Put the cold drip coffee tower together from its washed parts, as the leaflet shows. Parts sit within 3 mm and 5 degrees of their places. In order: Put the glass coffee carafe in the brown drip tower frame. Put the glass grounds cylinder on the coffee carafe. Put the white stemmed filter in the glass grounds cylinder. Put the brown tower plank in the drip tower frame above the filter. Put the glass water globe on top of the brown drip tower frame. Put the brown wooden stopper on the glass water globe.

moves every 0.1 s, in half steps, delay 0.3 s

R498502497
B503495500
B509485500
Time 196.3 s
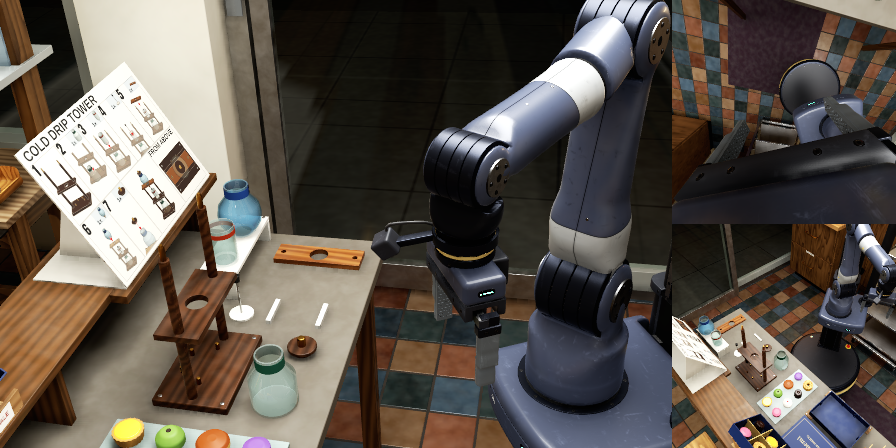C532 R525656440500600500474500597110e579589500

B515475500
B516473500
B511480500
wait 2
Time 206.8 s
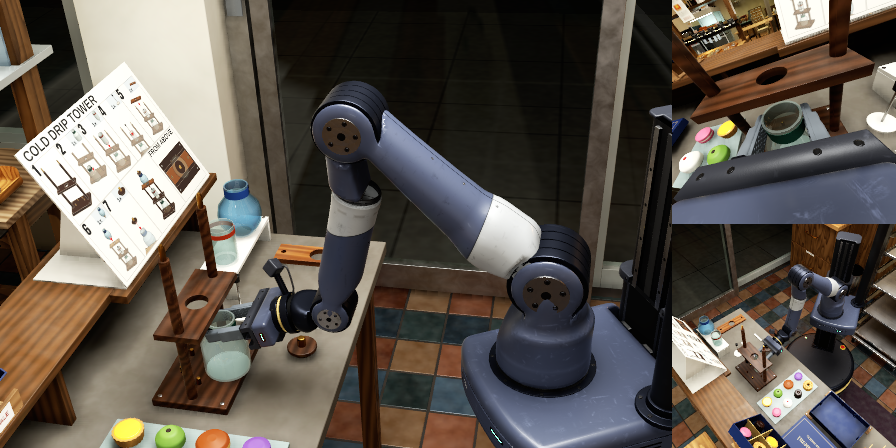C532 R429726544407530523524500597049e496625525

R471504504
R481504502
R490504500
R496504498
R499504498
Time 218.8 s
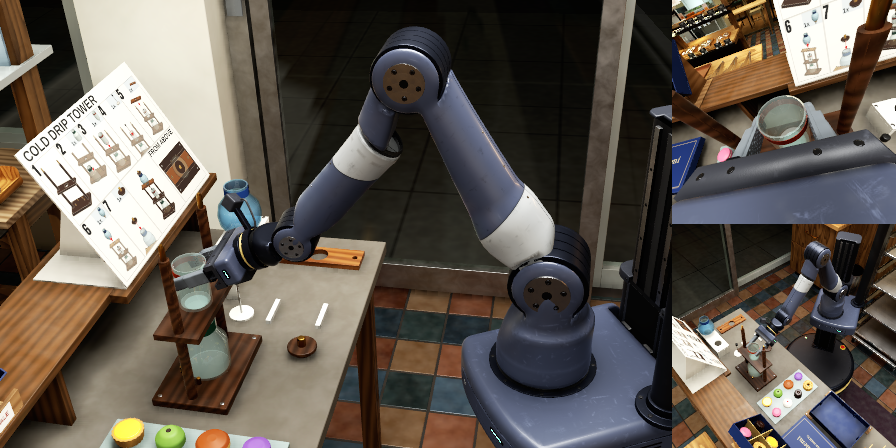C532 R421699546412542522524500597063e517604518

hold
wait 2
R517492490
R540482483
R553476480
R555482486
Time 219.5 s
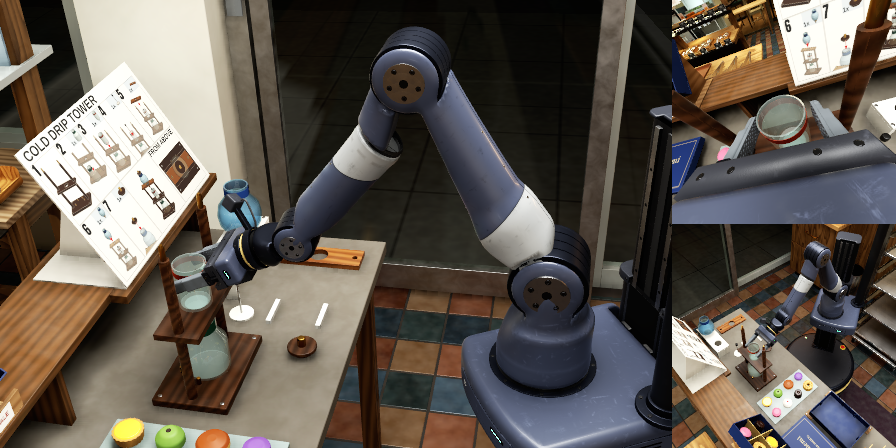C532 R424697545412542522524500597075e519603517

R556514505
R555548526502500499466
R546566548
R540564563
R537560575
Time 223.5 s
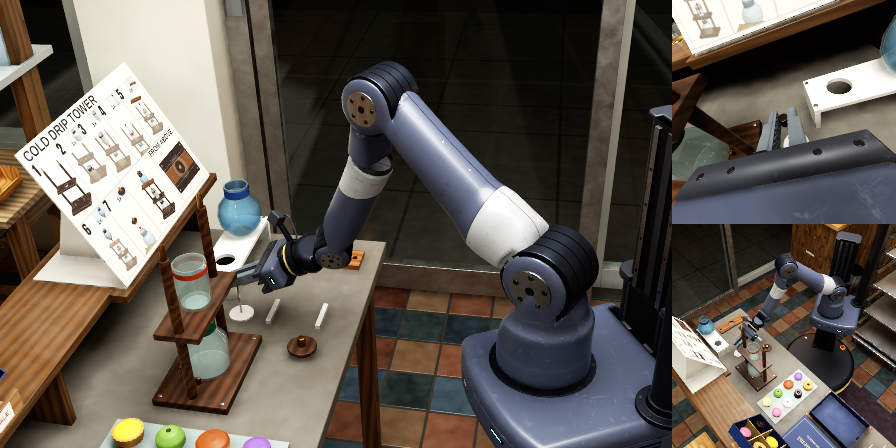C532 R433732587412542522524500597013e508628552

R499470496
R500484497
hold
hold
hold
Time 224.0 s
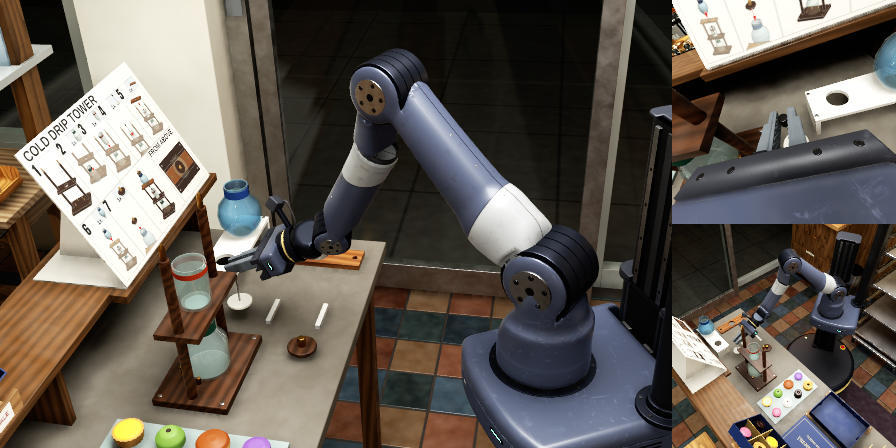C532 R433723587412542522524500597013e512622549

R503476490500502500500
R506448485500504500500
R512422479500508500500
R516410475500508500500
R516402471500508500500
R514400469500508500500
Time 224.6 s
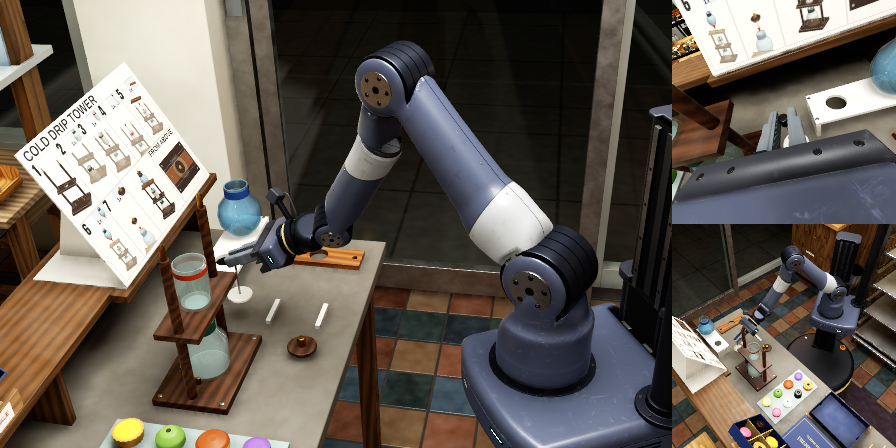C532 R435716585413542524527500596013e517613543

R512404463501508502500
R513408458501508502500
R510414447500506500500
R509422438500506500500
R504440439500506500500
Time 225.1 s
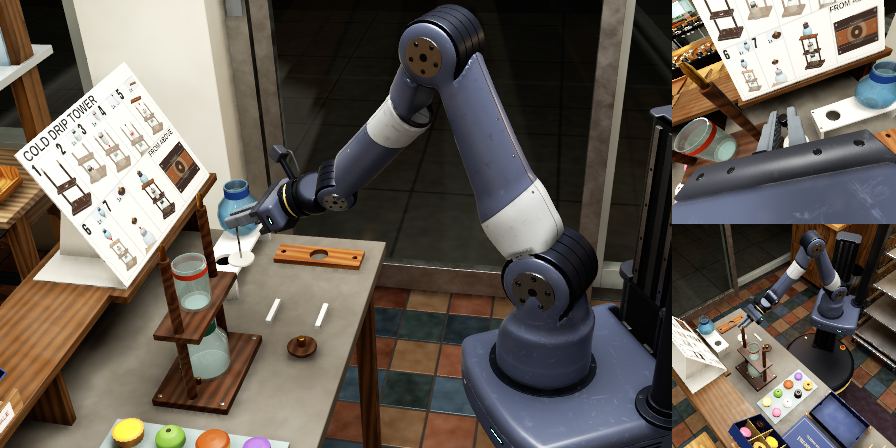C532 R440689578415542531534500594013e534597525

R499454443
R496464445500502500500
R493468445
R489474448501502502500
R483482458501504502500
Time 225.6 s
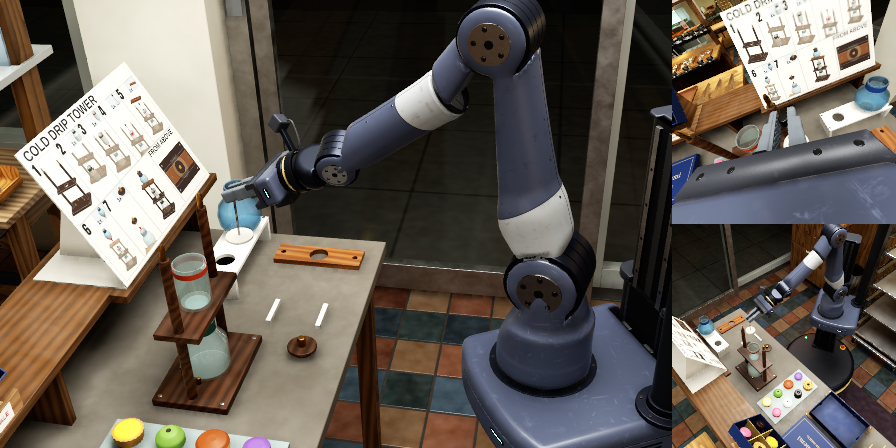C532 R442669563416542535538501592013e549591512

R478488461
R475488464
R468492464500502500500
R457498463500504500500
R439510463502504499500
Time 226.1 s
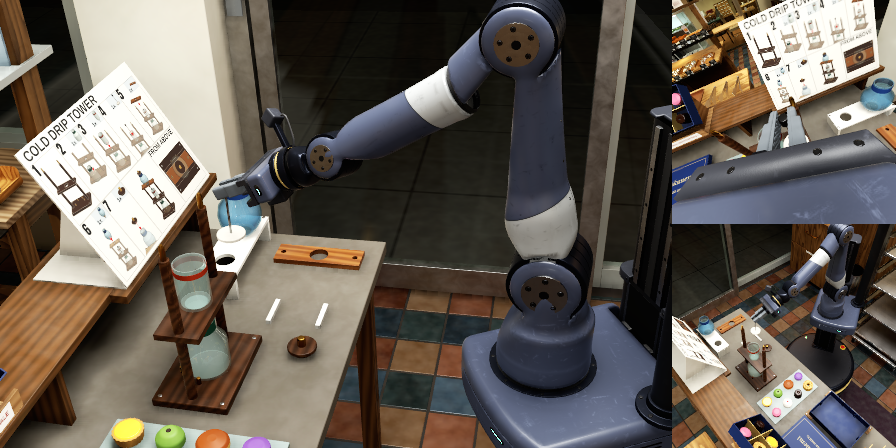C532 R439665554416541536540501592013e552590509

R432518466502504499500
R442520476
R464514485500502500500
R481506492
hold
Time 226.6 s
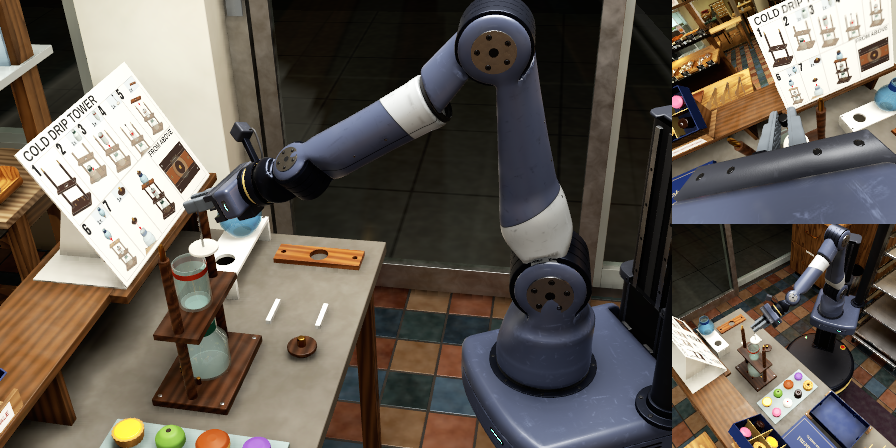C532 R426667547418542539543500590013e539593509

R498502497
hold
hold
R498500497
hold
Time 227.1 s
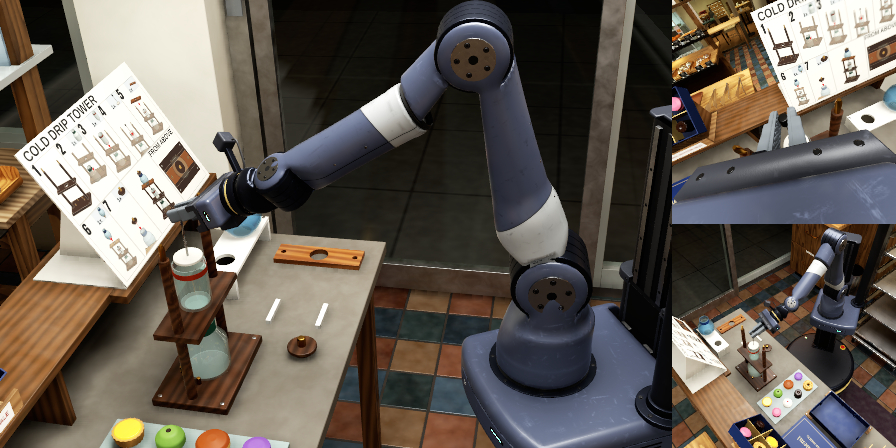C532 R423669546418542540544500590013e537594509

hold
R496508498
R496516498
R496526498
R498534497
R498542497498500501500
R498548497
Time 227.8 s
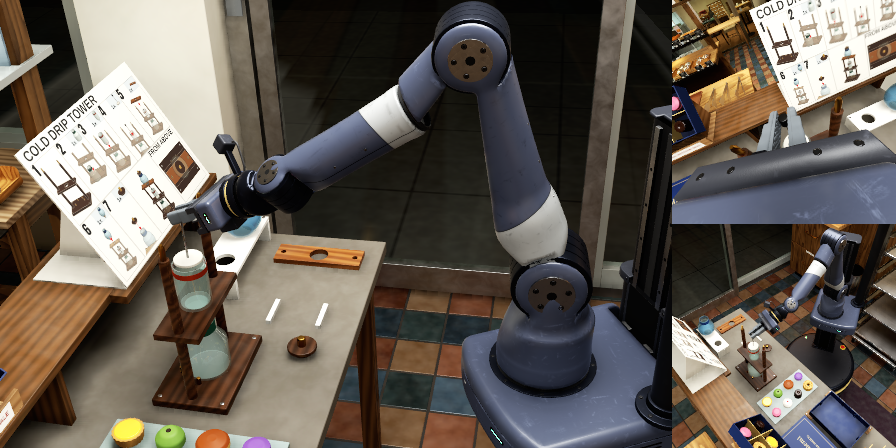C532 R423671547418542540544500590013e535594509

R499554496500500500500
R499554496
R498546494
R498536497
R498524497
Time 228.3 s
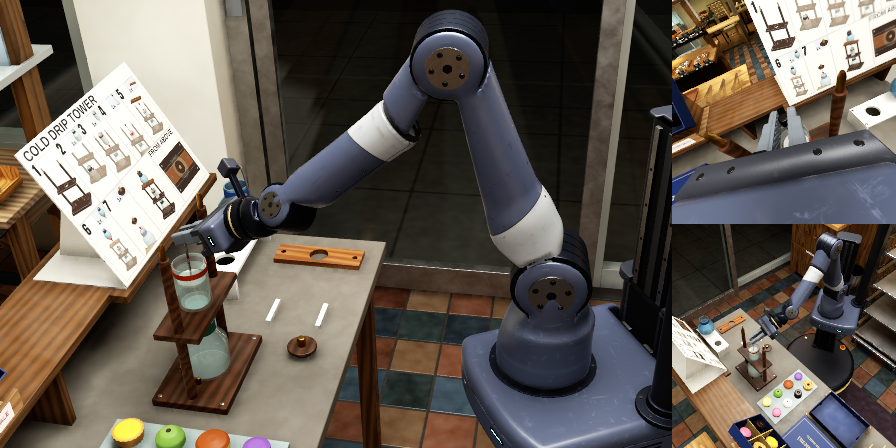C532 R423683547418542540544501590013e526598511

R498516497
R499510496
R499506496
hold
hold
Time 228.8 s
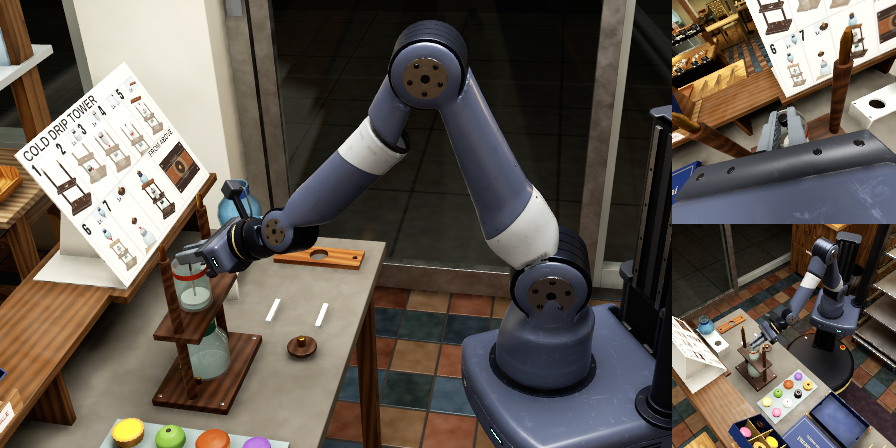C532 R423690547418541540544501590013e522600512

R498504497502500499514
R498504497502500499509
hold
hold
hold
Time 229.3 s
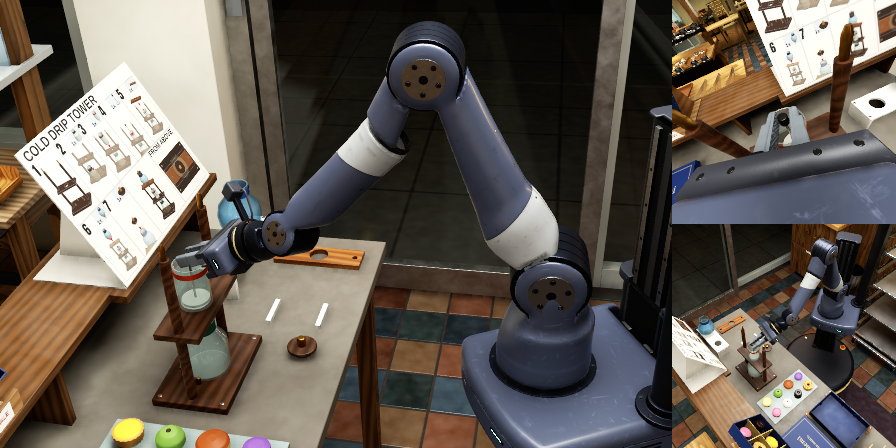C532 R423691547418541540544500590022e522600512

hold
hold
hold
R496500495
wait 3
R513486488
R528468481
R540458477
R545464486498500497500
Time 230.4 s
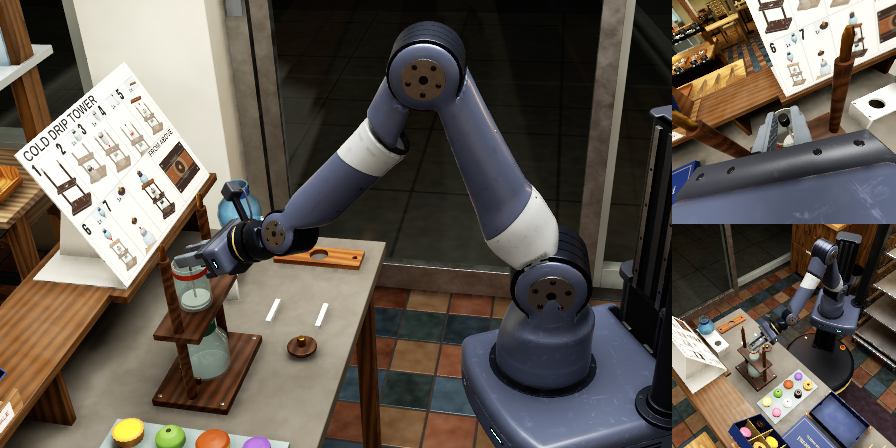C532 R425688546418541540544500590022e524599511

R542488523496500488500
R539518561494500479540
R533534580494500475540
R531536584494500475540
R533542583492500473540
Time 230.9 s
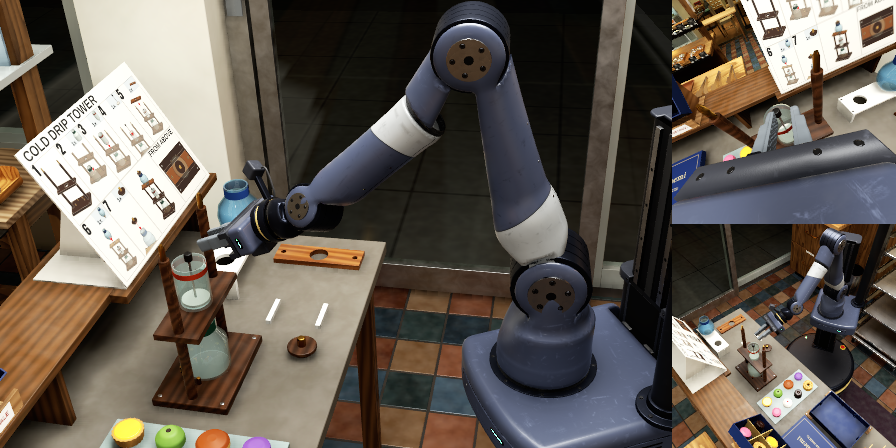C532 R436684551422549538544499590025e537594511

R535548584491500472539
R539548581490500470500
R540554580490498470500
R539558578489498468500
R535560574487496470500
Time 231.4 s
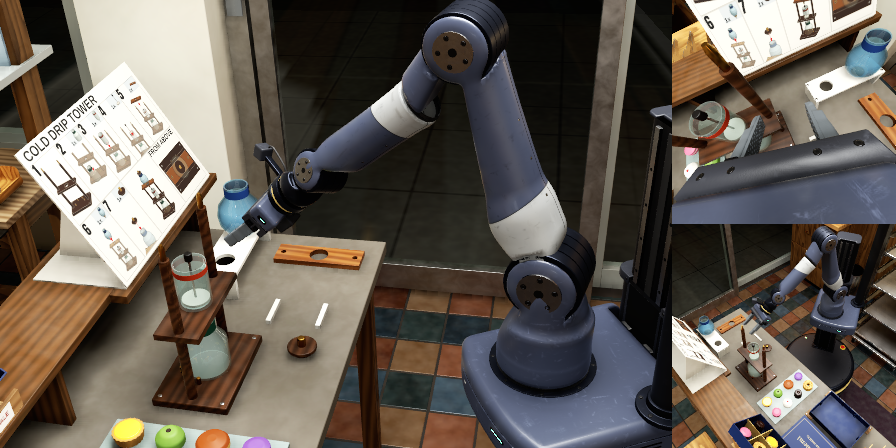C532 R446696574436570533542496591070e535596522

R537558572487496470500
R537558572487496470500
R537560572488494471500
R539560571487494472500
R538560574487494472500
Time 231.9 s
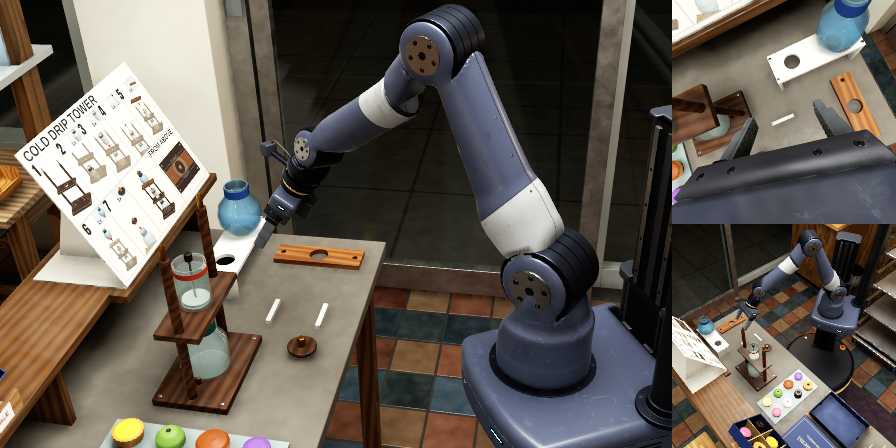C532 R456712596458588521537496593082e528604538

R537560575488492471500
R537562575488492471500
R539560571488494471500
R538554567491494474500
R532546559493496478500
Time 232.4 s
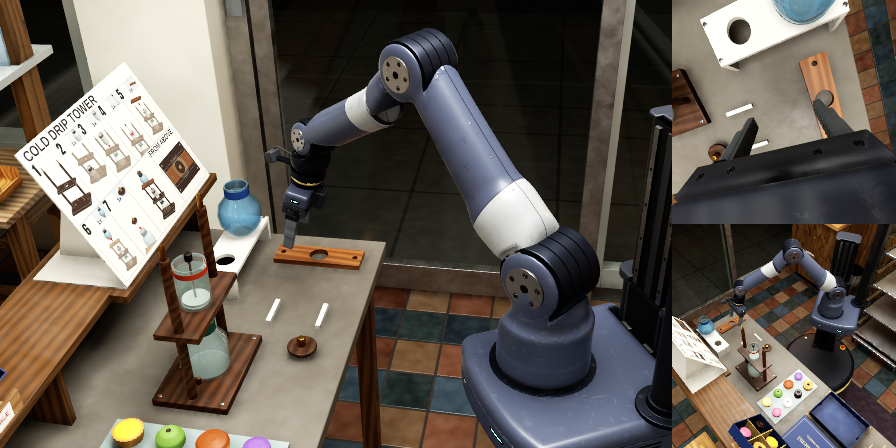C532 R467728617481598507530499596082e522620557

R520536543497498482500
R512526526499498488500
R504514512
R502506503
hold
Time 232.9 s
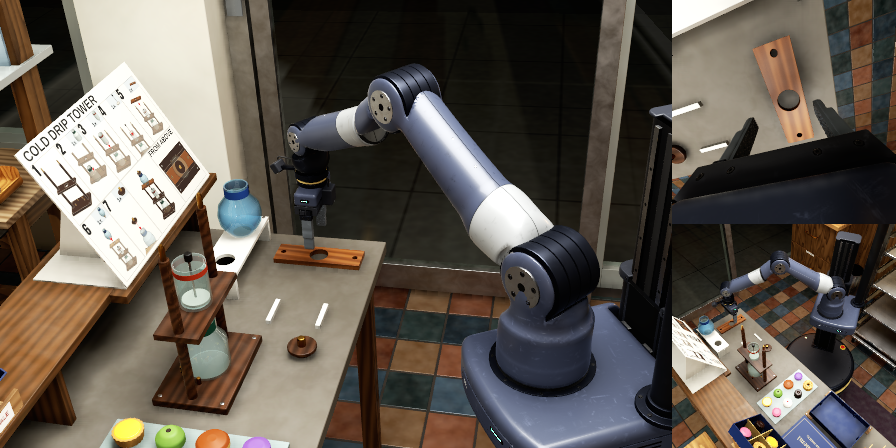C532 R474739631499600500526500597082e518637569

hold
hold
R498522497
R498542497
R499552496
R498548497
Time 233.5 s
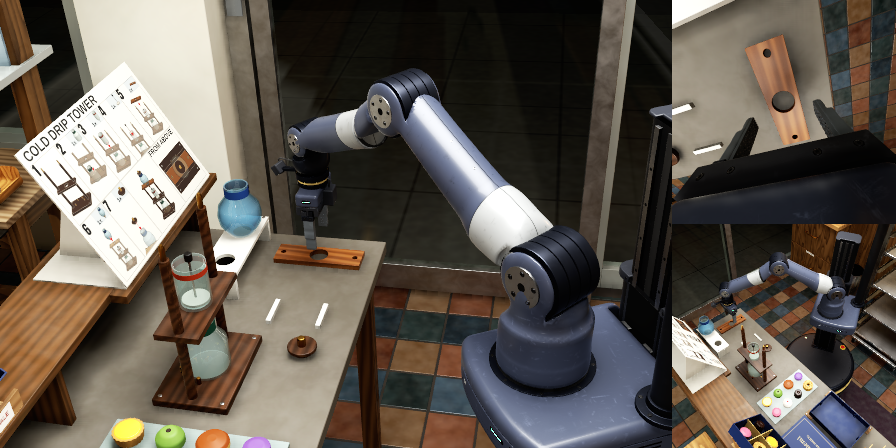C532 R475739632500600500526500597082e518639570

R499542496
R499530496
R500516497
hold
R500502497
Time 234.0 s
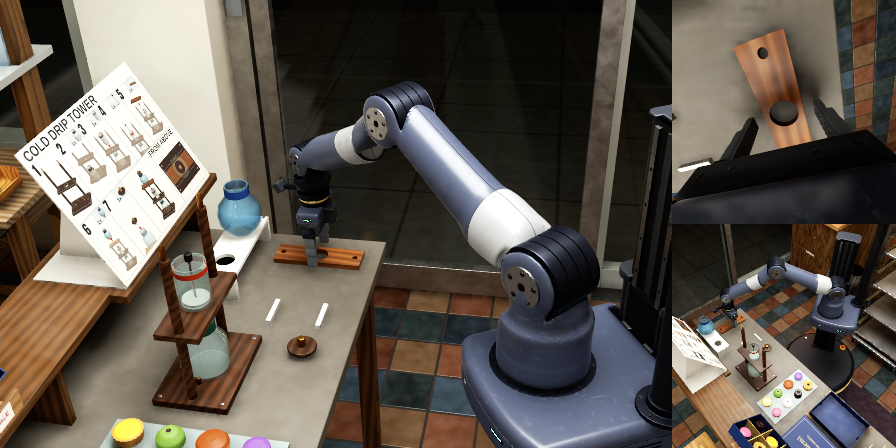C532 R474752632500600500526500597082e516646572

R499502496500500500460
R499502496500500500460
R499502496502500499460
R500502497502500499460
R499500498500500500460
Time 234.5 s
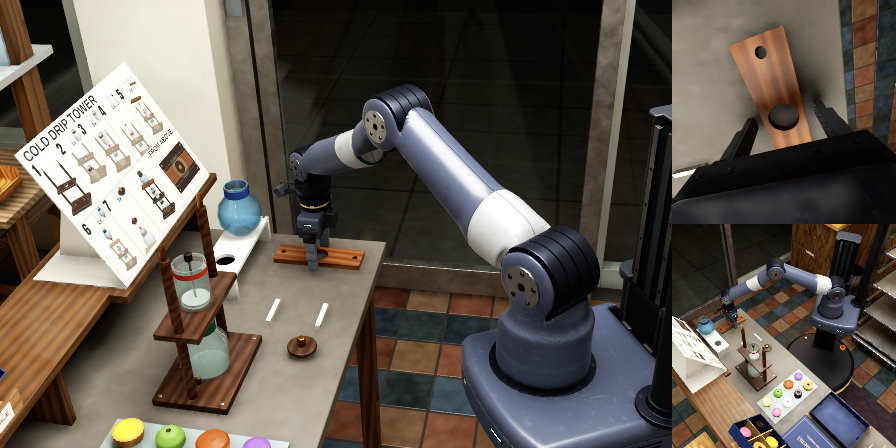C532 R474753632500600500526500597073e516646572

R499500498500500500490
R500500497500500500490
R499502496500500500490
hold
hold
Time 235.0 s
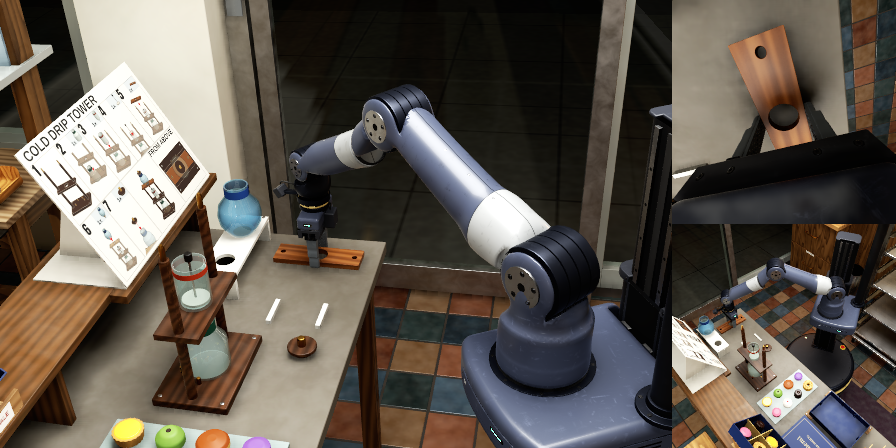C532 R474753632500600500526500597057e516646572

hold
hold
R500500497
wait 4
R500500497
hold
hold
R500502497
hold
R500498497
R499480496
R499462496
R499460496
R500470497
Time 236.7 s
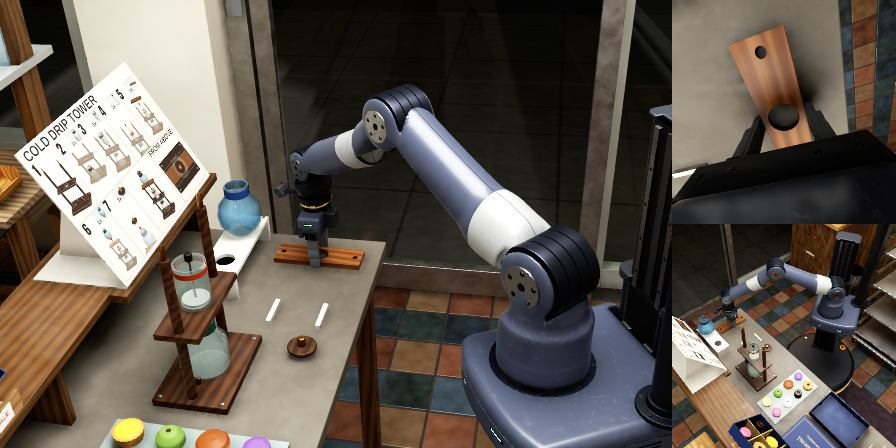C532 R475752632500600500526500597057e516645572

R499484498
R499494498
R500500497
hold
hold
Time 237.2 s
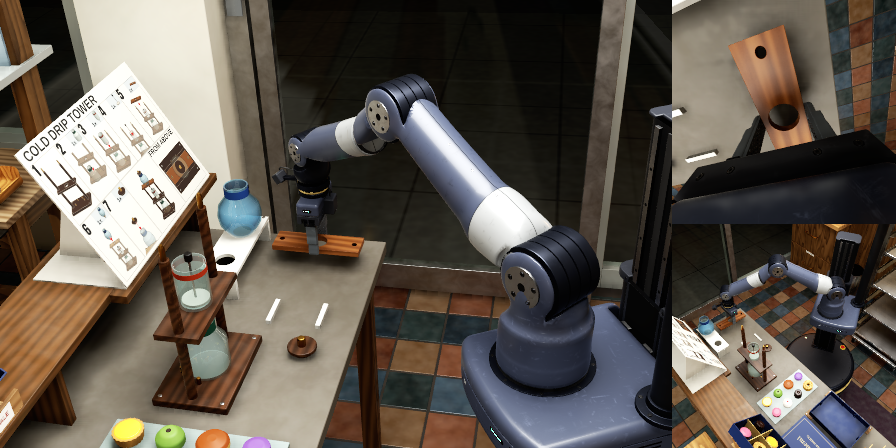C532 R475744632500600500526500597057e517641571

hold
R492482479500508500500
R485462456500518500500
R476442435502526499500
R473434425499530498500
R473430420499534498500
R475430421500534500500
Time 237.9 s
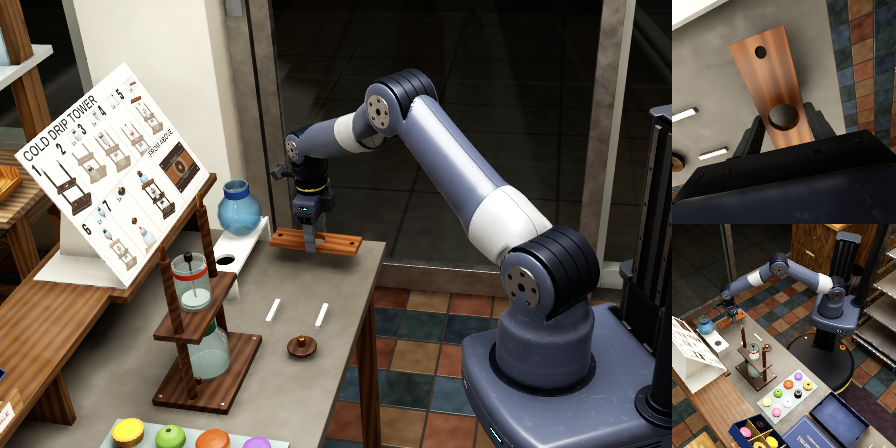C532 R473739626500600500534500594057e517633565

R475428424500534500500
R475428426500534500500
R473428428497534500500
R473424430498534501500
R474422429500536500500
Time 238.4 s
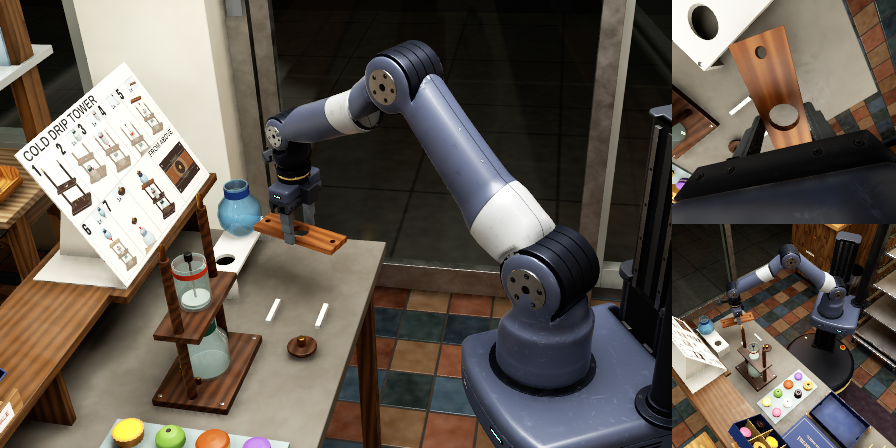C532 R465717604500600501564499577057e518617549

R475422431500534500500
R475422434499534498500
R476422435499534498500
R476420438500536500500
R474418439500536500500
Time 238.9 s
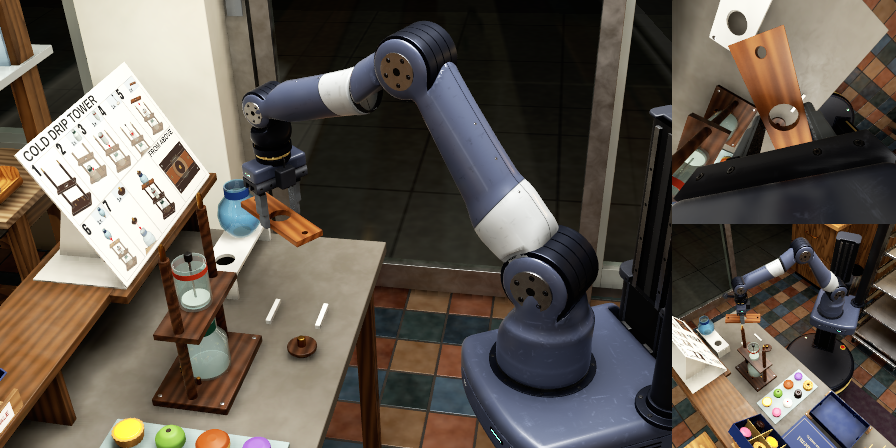C532 R458696586500600500586500552057e522607536

R469420438500534500500
R459420436500534500500
R451430432500536500500
R445444427500536500500
R433462425500536500500
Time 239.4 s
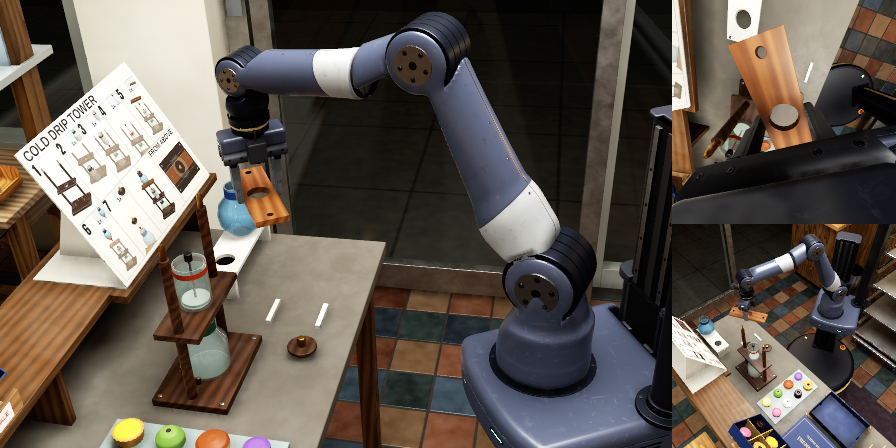C532 R451673570500600501598500521057e524602526

R425480427498536501500
R423504435498534501500
R432518446500530500500
R447520460500522500500
R465516474501514502500
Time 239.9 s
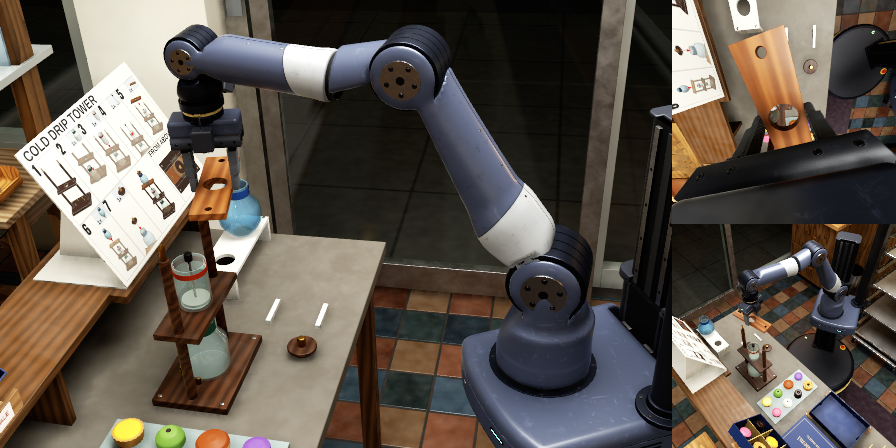C532 R433664551500600500599500488057e513608521

R484510485501508502500
hold
R498502497
hold
hold
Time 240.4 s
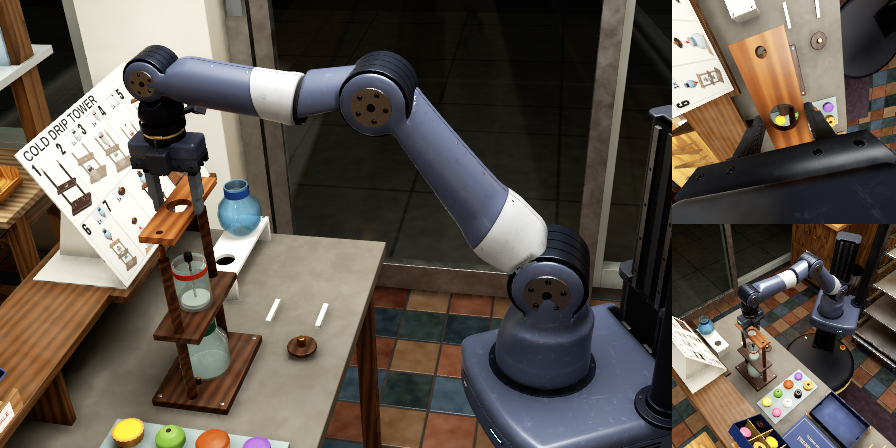C532 R425667545500600501597500476057e506612520

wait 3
R499504496
hold
R498504497
hold
hold
R500510497
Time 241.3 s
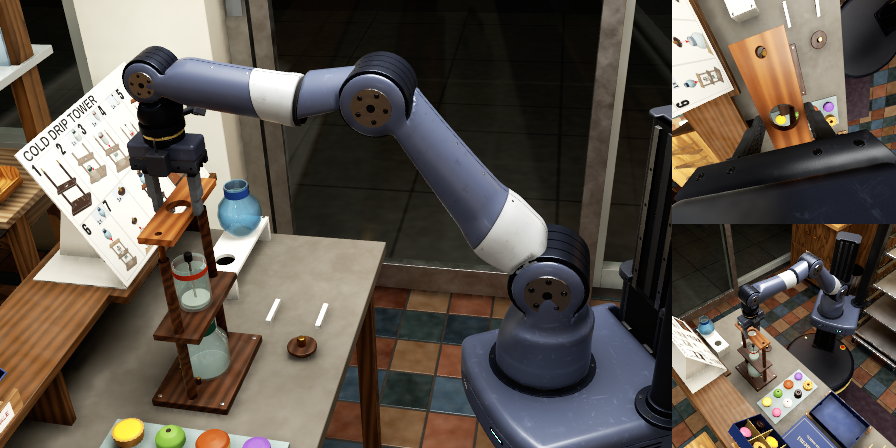C532 R425667545500600501597500476057e506613520

R500516497499500498500
R499520496
R498524497
R499528496
R499528496
R499524496
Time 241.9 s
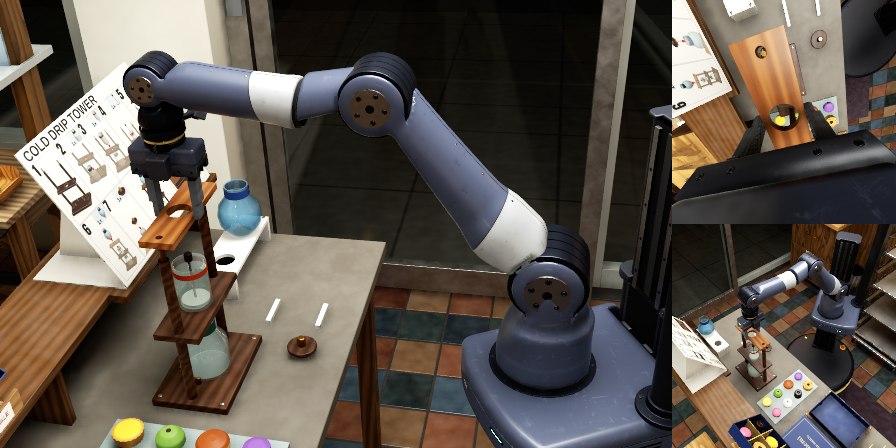C532 R425671545501600500597499476057e506613520

R498518497
R499514498
R500510497
R499508496
hold
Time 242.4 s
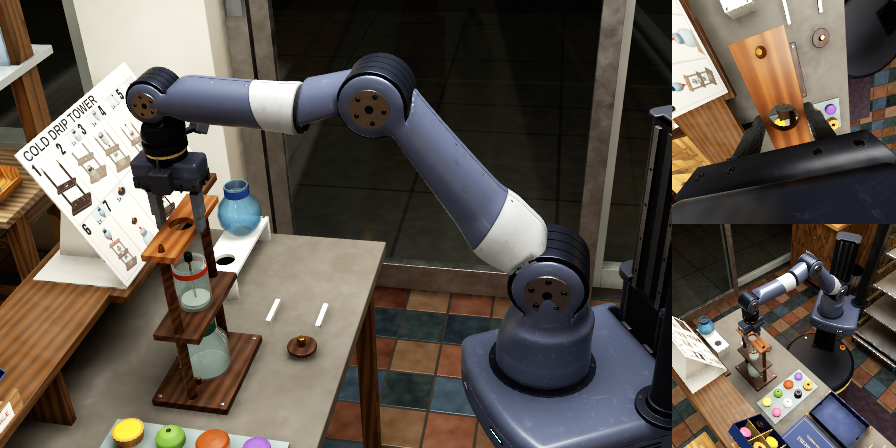C532 R425676545501600500597499476057e506613520

hold
R499506496500500500515
hold
hold
hold
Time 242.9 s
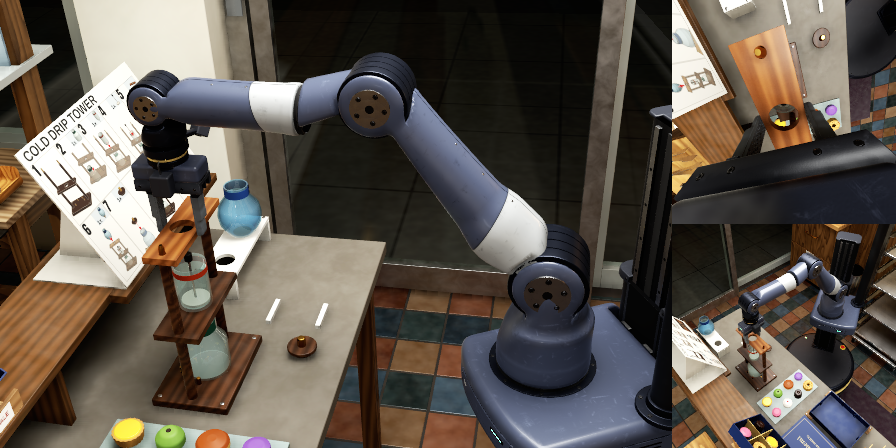C532 R425677545500600500597500476064e506613520

hold
hold
R499480498
R501458504
R503456528506498498500
R508468557513496498500
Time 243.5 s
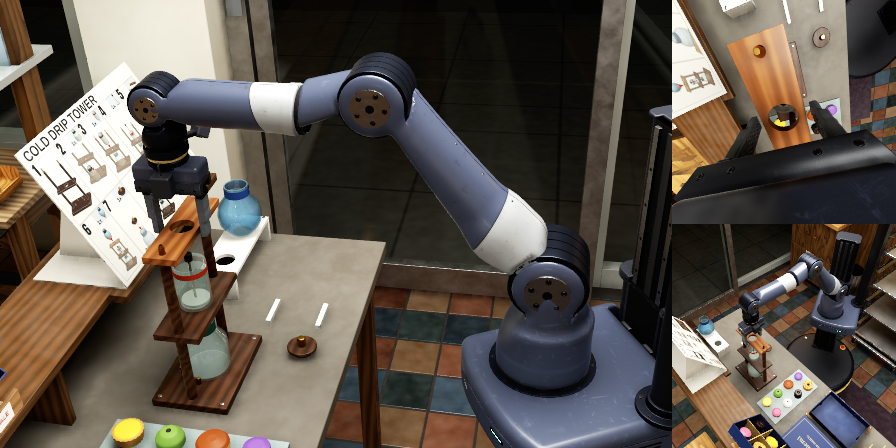C532 R425675545501600500597500476072e506613520

R509486581518494497500
R511498597521492494506
R511506602524492495500
R510506600522492496500
R506510601525492496500
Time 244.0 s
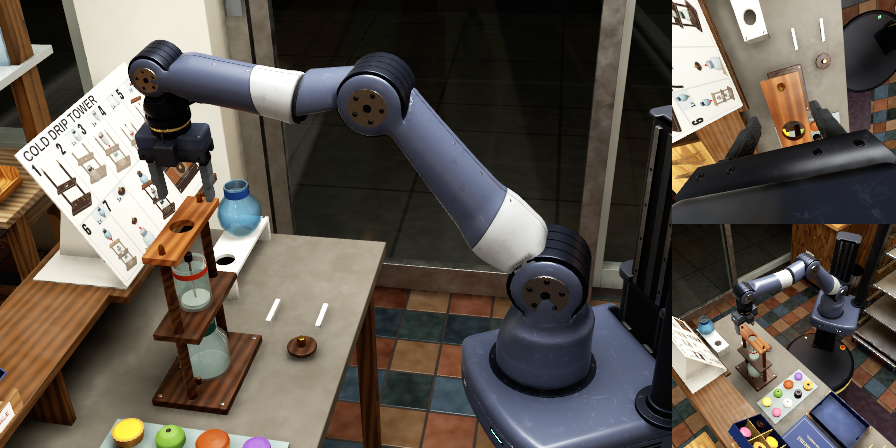C532 R427668565503599514598500481078e505615525

R503516600525492496500
R502524599525492496500
R505532599526492498500
R506544591528492497500
R506556588528492497500
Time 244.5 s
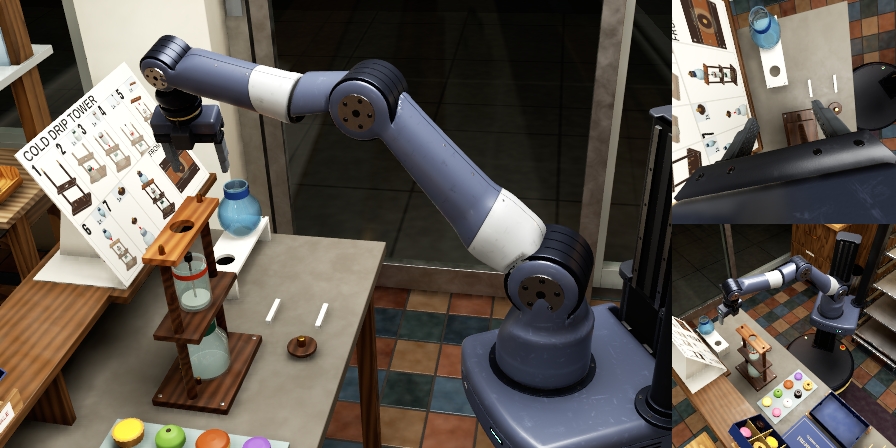C532 R429671591505594533599500487078e503621533

R506564581529492498500
R508568577529492498500
R509572568527492500500
R510574563528492501500
R511570554528492501500
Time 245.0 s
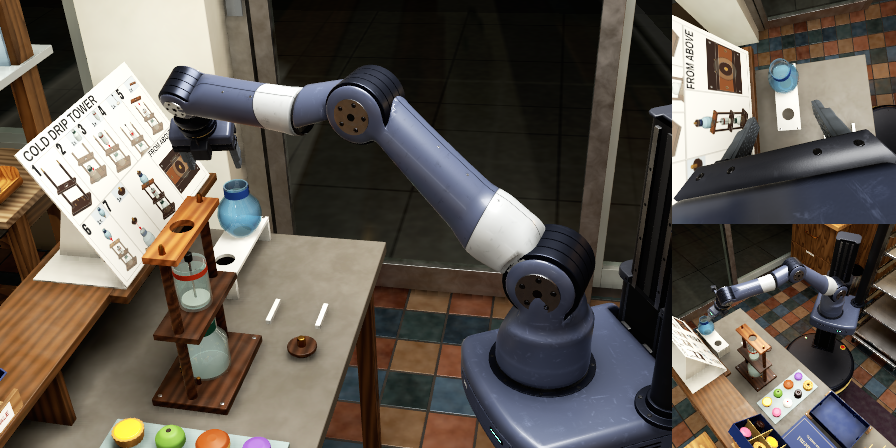C532 R431687617503582557600499495078e502625539

R508564544524492499500
R504550532517494500500
R500534520511496502500
R499516508
R500508500503500500500
